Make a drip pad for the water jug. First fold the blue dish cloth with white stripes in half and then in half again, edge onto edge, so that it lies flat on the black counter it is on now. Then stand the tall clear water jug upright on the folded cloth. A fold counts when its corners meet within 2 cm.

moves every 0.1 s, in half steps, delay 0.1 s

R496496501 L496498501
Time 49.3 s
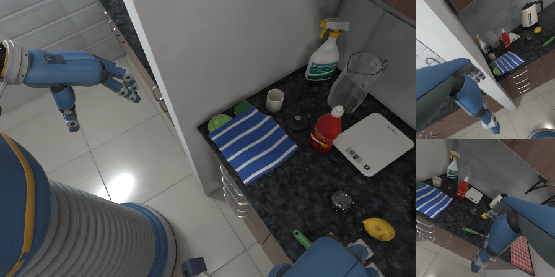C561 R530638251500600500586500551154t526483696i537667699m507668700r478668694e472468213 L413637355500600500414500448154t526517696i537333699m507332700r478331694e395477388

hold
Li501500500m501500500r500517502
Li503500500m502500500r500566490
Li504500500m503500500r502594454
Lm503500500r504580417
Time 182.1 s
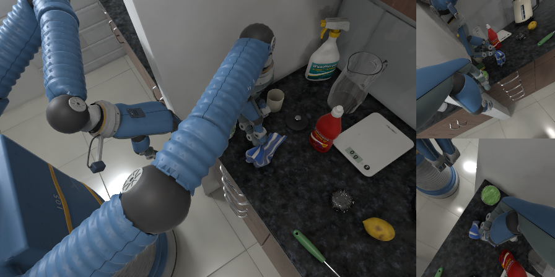C561 R523676349536573441463569562000t527566698i542581700m513581699r481569590e466595278 L450671339499600500414499448036t526457698i542395700m511394699r482435607e376594421

hold
hold
hold
hold
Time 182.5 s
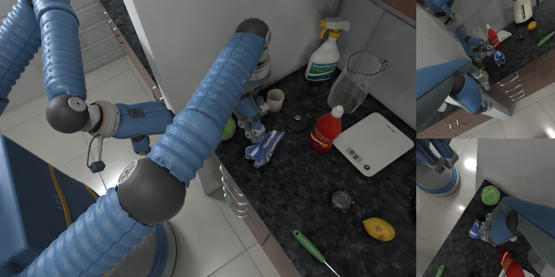C561 R523676349537571440464571561000t527566698i542581700m513581699r481569590e465595280 L450671339499600500414499448036t526457698i542395700m511394699r482435607e376594421

hold
hold
hold
hold
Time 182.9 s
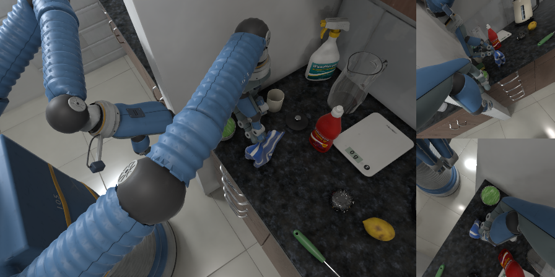C561 R522676349537571440464571561000t527566698i542581700m513581699r481569590e465595280 L450671339499600500414499448036t526457698i542395700m511394699r482435607e376594421

hold
hold
hold
hold
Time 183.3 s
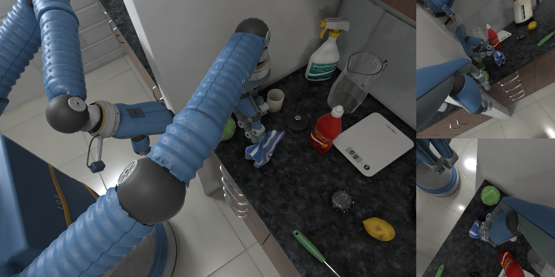C561 R522676349537571440464571561000t527566698i542581700m513581699r481569590e465595280 L450671339499600500414499448036t526457698i542395700m511394699r482435607e376594421

hold
hold
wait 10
R506490483513500507500
R515482467525500515500
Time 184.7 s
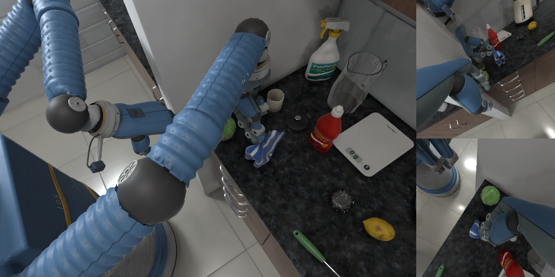C561 R522676349537571440464571561000t527566698i542581700m513581699r481569590e465595280 L450671339499600500414499448036t526457698i542395700m511394699r482435607e376594421

R523476450536500521500
R525472442541500525500
R522472444543500527500
R522474446543500527500
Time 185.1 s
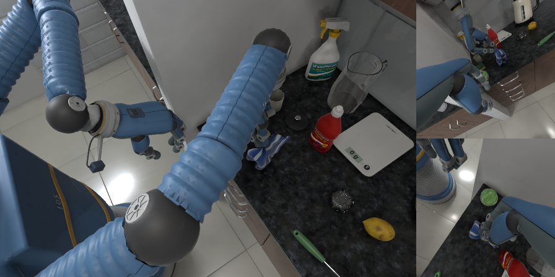C561 R525673344529584453457555572000t527566698i542581700m513581699r481569590e471592266 L450671339499600499414499448036t526457698i542395700m511394699r482435607e376594421

R522474446543502527500
R524476446541502527500e544548391
R524478444541502527500e542556399
R524480446541500527500e537564408
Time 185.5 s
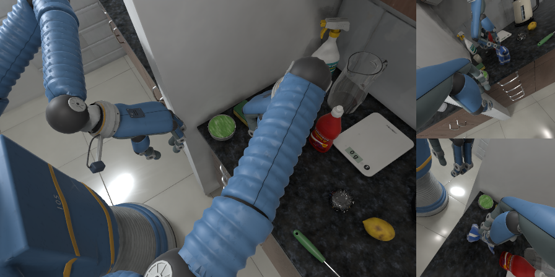C561 R528670337517595474451531582000t527566698i542581700m513581699r481569590e479594245 L450671339499600500414499448036t526457698i542395700m511394699r482435607e376594421

R524482444541500527500
R521482448537500524500
R514486460527502517500
R508490477516502510500
